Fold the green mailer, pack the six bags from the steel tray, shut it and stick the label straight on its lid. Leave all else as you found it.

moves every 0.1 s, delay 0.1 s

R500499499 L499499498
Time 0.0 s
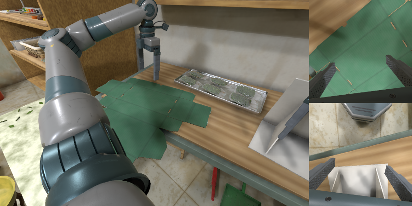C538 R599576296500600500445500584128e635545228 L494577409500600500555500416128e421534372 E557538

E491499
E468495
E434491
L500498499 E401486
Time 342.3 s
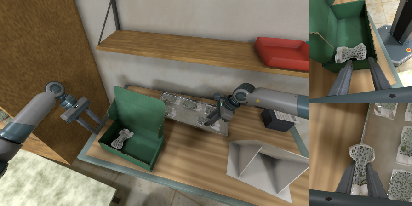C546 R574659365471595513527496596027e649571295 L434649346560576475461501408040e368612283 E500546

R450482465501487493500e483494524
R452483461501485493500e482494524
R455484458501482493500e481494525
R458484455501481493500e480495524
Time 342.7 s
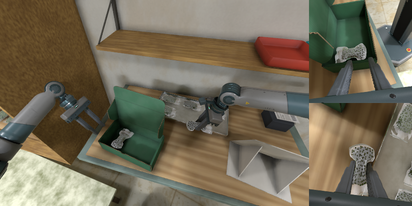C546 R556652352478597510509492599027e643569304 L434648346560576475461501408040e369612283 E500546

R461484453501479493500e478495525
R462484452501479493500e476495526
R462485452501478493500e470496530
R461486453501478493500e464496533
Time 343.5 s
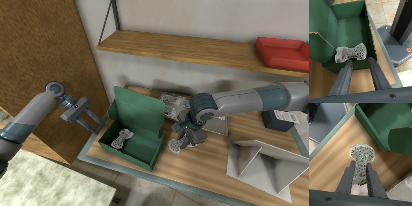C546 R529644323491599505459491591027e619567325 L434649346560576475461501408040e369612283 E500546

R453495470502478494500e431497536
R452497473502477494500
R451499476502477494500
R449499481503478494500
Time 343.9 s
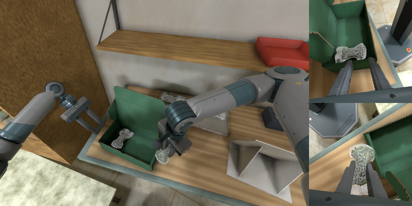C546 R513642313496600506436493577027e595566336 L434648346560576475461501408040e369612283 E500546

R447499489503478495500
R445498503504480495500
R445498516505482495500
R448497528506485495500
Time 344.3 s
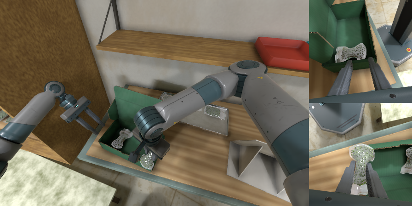C546 R495642313501599510420495559027e570564341 L434648346560576475461501408040e369612283 E500546

R452498535506487496500
R456499538506488496500
R459503538505489497500
R466512534505491497500
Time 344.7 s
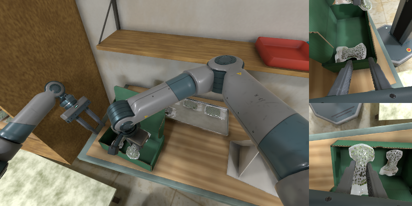C546 R479643325505598517412497547027e554561341 L434648346560576475461501408040e369612283 E500546

R474524529504493497500
R486536521504496498500
R496543515503498499500
R502544509502499499500
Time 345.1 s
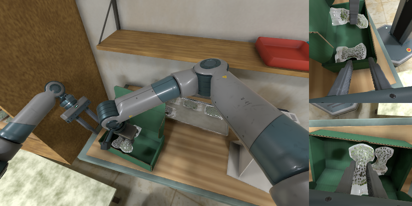C546 R472651333507598520409498541027e548564340 L435648346560576475461501408040e369612283 E500546

R505542507
R505540506
R505537506500500499500
R504529504
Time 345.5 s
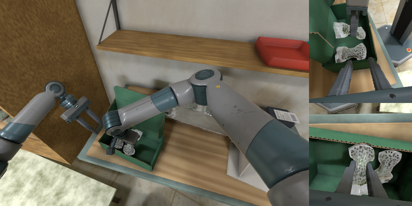C546 R473667336509597521409499541027e546574338 L435648346560576475461501408040e369612283 E500546

R503520503
R502510501
R502504500500500500527
hold
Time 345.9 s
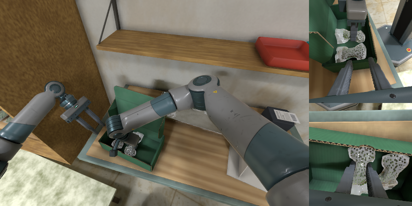C546 R474672337509597521409500541042e546577338 L434648346560576475461501408040e369612283 E500546

hold
hold
hold
hold
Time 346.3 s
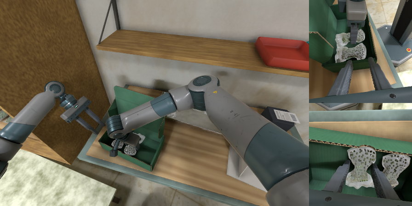C546 R474672337509597521409500541054e546577338 L434648346560576475461501408040e369612283 E500546

hold
hold
R502499499
hold
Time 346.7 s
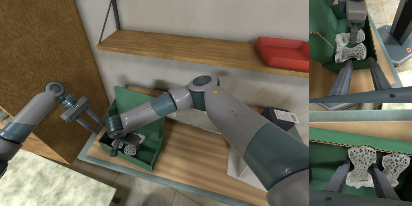C546 R474672337509597521409500541054e546577338 L434648346560576475461501408040e369612283 E500546

hold
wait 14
R501492498
R501484496500500501500
R500470493
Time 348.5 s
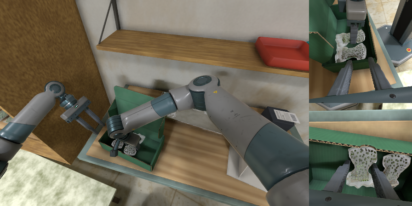C546 R474672337509597521409500541054e546577338 L434648346560576475461501408040e369612283 E500546

R500459490500500502500
R499451488500500502500
R501449485500501502505
R511454480499503503500
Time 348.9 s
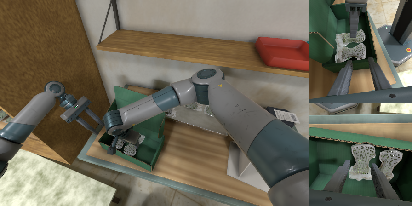C546 R474658334507598521409498541057e549568340 L434648346560576475461501408040e369612283 E500546

R523462474497506504500
R537475468496510505500
R546486465494512505500
R552494463494514506500e553505500
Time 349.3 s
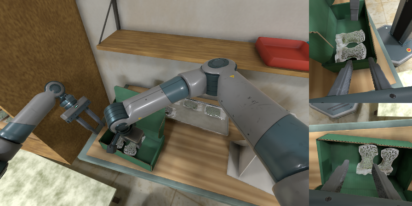C546 R482646325504598518412495547059e560564341 L435648346560576475461501408040e369612283 E500546

R556498464494515506504
R559499470494518506500
R560500480494520507504
R560500494494522507500
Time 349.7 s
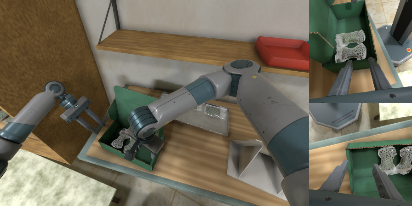C546 R500645315499599511423492563067e581566340 L434648346560576475461501408040e369612283 E500546

R558500504495523507504
R554499513496523507500
R550499518497523507504e574499468
R543500524497523507500
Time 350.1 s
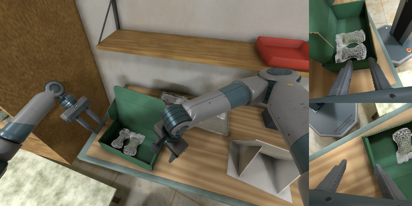C546 R518645317492599507443490581075e608568331 L434648346560576475461501408040e369612283 E500546

R537502530497523507504
R530504537497523508500
R525505542498523509500
R518507548498523509500
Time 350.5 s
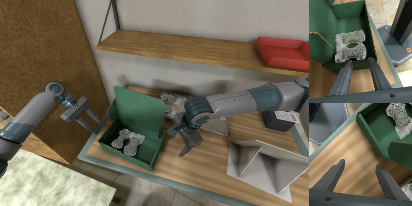C546 R530646327485599506467489594079e625569321 L434648346560576475461501408040e369612283 E500546

R511508552499522510505e517506485
R506509555499522510500
R505509558499522510503
R503511560499522510500
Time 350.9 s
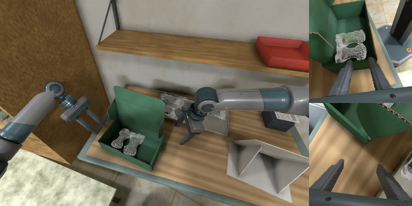C546 R533649345476597509494490599087e630571316 L434648346560576475461501408040e368612283 E500546

R501513560499521510500
R497513561499519510500
R493512560499516509500e483513510
R487512558500513508500e476512514
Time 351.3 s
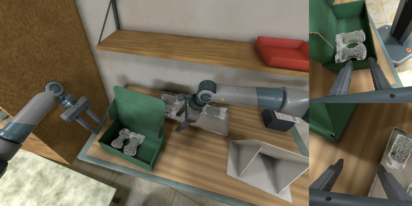C546 R534653363469594512516493598087e629575316 L434648346560576475461501408040e368612283 E500546

R483513555500510507504
R481514551500508507500
R481513547500506506500
R483512542500505505497
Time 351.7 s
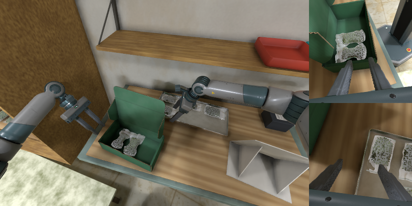C546 R529658382463592515529496596091e621579321 L434649346560576475461501408040e369612283 E500546

R484510537500504504500
R486509533501504504500
R488509528501504503500
R491513522501503503500
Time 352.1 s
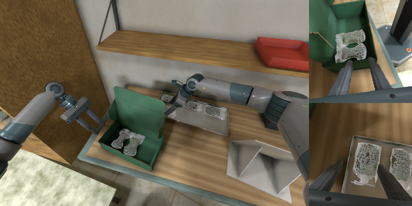C546 R523663397458589516535499594088e609585326 L434649346560576475461501408040e369612282 E500546

R493518516
R496522509500501501500
R497522504
R498518501
